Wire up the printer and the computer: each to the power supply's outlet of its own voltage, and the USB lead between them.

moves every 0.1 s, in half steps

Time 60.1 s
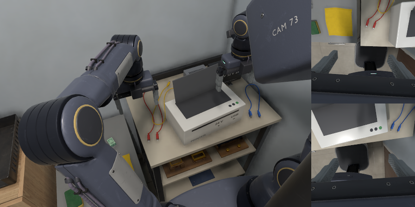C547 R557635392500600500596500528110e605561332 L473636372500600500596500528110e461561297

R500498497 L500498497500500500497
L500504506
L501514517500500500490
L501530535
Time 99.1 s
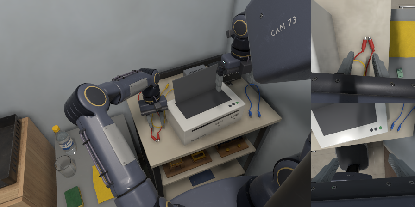C547 R557635392500600500596500528110e605562332 L485690393505597475402500480040e446600345

L504510493499518499500
L502504494500508500500
hold
hold
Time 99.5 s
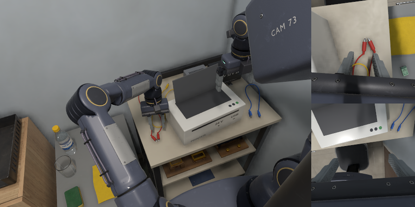C547 R557635392500600500596500528110e605562332 L485692392503597474401500488040e447601346

hold
L500500500500500500496
L499504499
L500508497500500500491
L500510494
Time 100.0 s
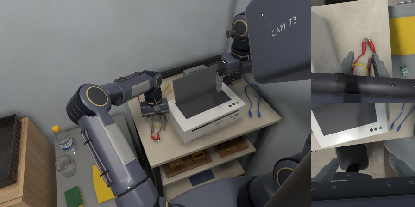C547 R557635392500600500596500528110e605562332 L485693392503596474401500488040e447602346

L500510494500500500486
L498510496
L498510496500502500481
L498510496
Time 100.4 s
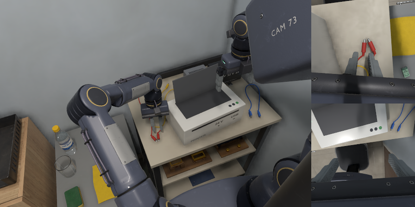C547 R557635392500600500596500528110e605562332 L485695391503596474401500488021e447603347

L500512494500500500496
L500512494
L500512494
L500510497
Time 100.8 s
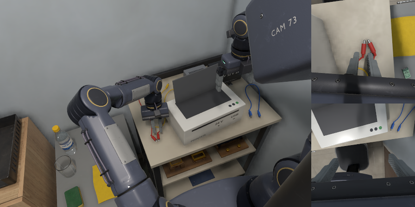C547 R557635392500600500596500528110e605562332 L485698391503596474401500488017e446604347

L500510497
L500510497
L500512497
L500510500
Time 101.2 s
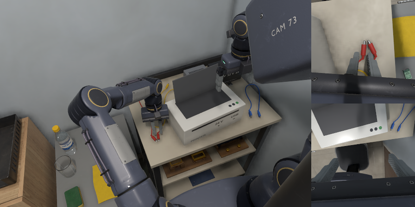C547 R557635392500600500596500528110e605562332 L485700391503596474401500488017e446605348

L500510500
L500510500
L500510497
L500508494
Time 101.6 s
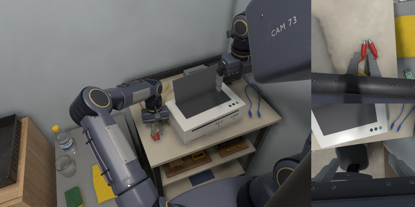C547 R557635392500600500596500528110e605562332 L485703391503596474401500488017e446606349

L501506490
L501502487
L501500487
L502498489
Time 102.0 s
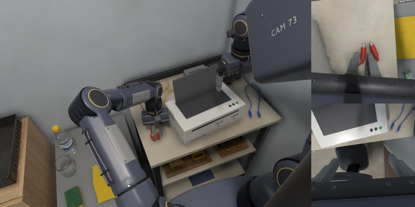C547 R557635392500600500596500528110e605562332 L485704389503596474401500488017e446606348

L502498489
hold
hold
hold
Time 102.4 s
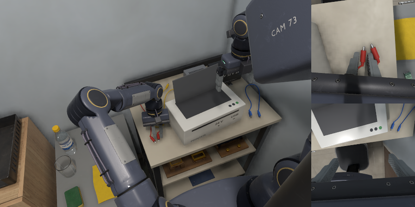C547 R557635392500600500596500528110e605562332 L485704388503596474401500488017e445605348

L501500499500500500483
hold
hold
hold
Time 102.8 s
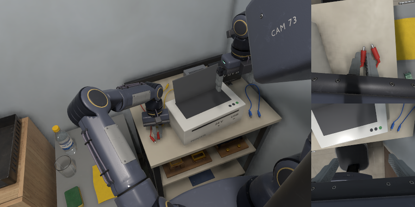C547 R557635392500600500596500528110e605562332 L485704388503596474401500488011e446605348

hold
hold
R504502501 L499492492501498501500
R510506504500502500494 L500486482501494501500
R519510506500504500500 L501480472500488500500
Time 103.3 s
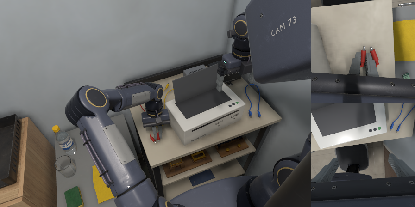C547 R558636393500600500596500527110e605562332 L485702385503597474401499485010e445604346

R528514511500506500487 L504476466499484499500
R534520516500508500500 L505480467500480500500
R537524519500508500486 L508486473500476500500
R540526522500508500500 L510492480500474500500
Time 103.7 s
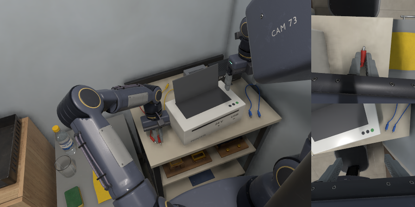C547 R565641396500600500598500522092e605562332 L486699380507597475404500471010e443598342

R538524520501508501494 L512494481500472500500
R539524519501508499500 L513496482500472500500
R538522518501508499494 L512496481500472500500
R538524518500508500500 L512496481500472500500
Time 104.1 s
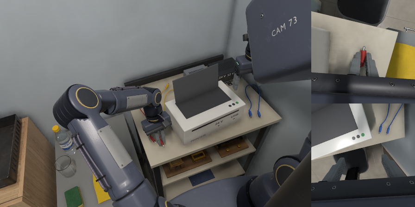C547 R573646401500600500599500516080e606563334 L489698376512597477412500452010e443595339

R538524520501508501494 L513496482500470500500
R538522520500508500500 L513494482501472499500
R538522520500508500494 L514494481501472499500
R538524520500508500500 L513496482500472500500
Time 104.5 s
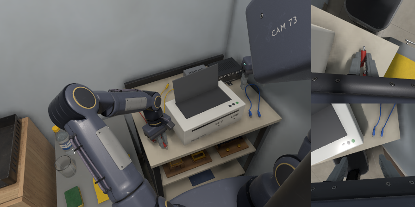C547 R581651405500600499599500511068e606564337 L492697373517597481424500435010e443592336

R540526522501508499494 L513496482500472500500
R540526522501508499500 L510496482500472500500
R537524519500508500495 L510496482500472500500
R534520516501508501500 L513496482499470499500
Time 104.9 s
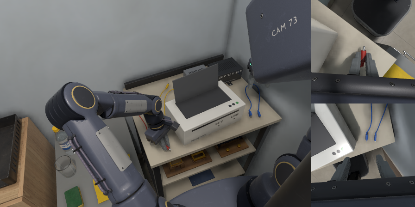C547 R589656410500600499600500505057e607565340 L494697370520597484438500421010e444589334

R532518515 L512496484500472500500
R523512510501504499500 L508496485500476500500
R514508505 L506496487500484500500
R506502502500502500500
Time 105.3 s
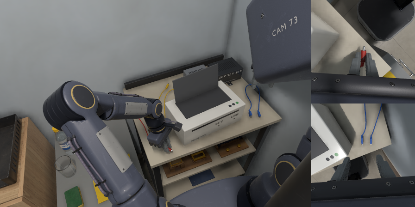C547 R593659412500600500600500503057e607566343 L496696367523597487451500413010e445586332

R503500500500502500503
hold
hold
hold
